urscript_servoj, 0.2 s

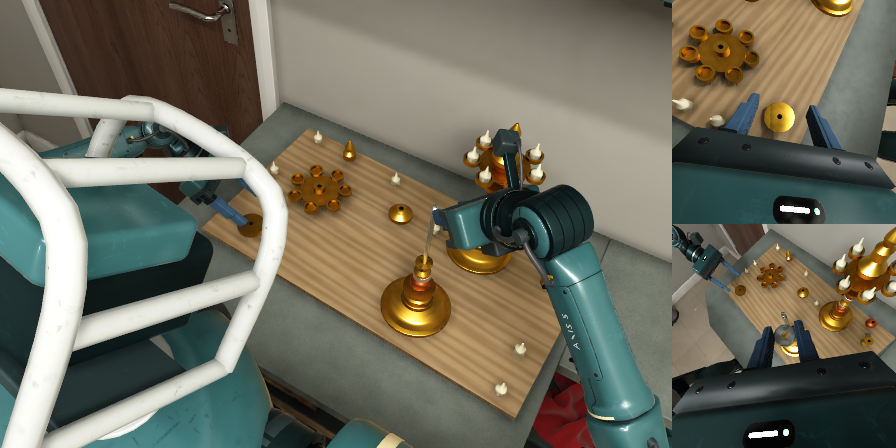R joints 61 46 -34 118 -97 84 4, 467 -127 314, 40 59 -71, 83 -56 0, 29. L joints 37 62 -46 92 -72 62 -65, 480 261 78, 19 -69 -70, -96 -27 0, 66. Torso joints 413. Base. Camera -52 -268 927, 53 33 -78, 53 -85 0
servoj([1.0599, 0.7975, -0.5848, 2.0621, -1.6973, 1.4716, 0.0744]) # right
rq_move(188) # right
servoj([0.6494, 1.0886, -0.7983, 1.6128, -1.2501, 1.0744, -1.1315]) # left
rq_move(101) # left
set_torso([0.413])
set_base([0.000, 0.000, 0.0000])

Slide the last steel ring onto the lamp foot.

servoj([1.0883, 0.7369, -0.6286, 2.0205, -1.7432, 1.4689, 0.0846]) # right
rq_move(216) # right
